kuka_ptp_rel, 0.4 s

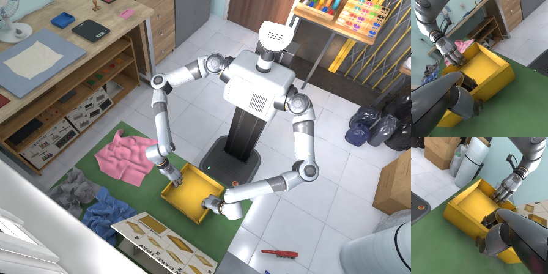R joints 45 54 -58 93 95 -57 -52, 549 -145 25, 0 -4 -100, 5 100 -4, 4, tips 18 48 118, 25 68 124, 6 69 124, -15 69 121. L joints 49 45 -57 85 95 -63 -59, 565 107 24, 1 4 -100, 9 100 4, 4, tips 18 -48 118, 26 -69 124, 6 -69 125, -15 -68 121. Torso joints 657. Base. Camera 960 192 1274, -49 -23 -84, -53 84 8

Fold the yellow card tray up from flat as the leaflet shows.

R: PTP_REL {A1 1.31, A2 -4.00, A3 -0.42, A4 -0.94, A5 -0.70, A6 -0.30, A7 0.28}
R: GRIP(0.0)
R: SET_thumb({thumb_x 0.7, thumb_y 1.1, thumb_z -1.0})
R: SET_ring({ring_x 0.1, ring_y -1.9, ring_z -0.6})
L: PTP_REL {A1 -3.63, A2 5.22, A3 2.41, A4 4.32, A5 1.68, A6 1.03, A7 -0.54}
L: GRIP(0.0)
L: SET_thumb({thumb_x 0.4, thumb_y -1.0, thumb_z -0.8})
L: SET_ring({ring_x 0.1, ring_y 1.3, ring_z -0.6})
SET_base({forward 0.0, left 0.0, turn_left -0.06})
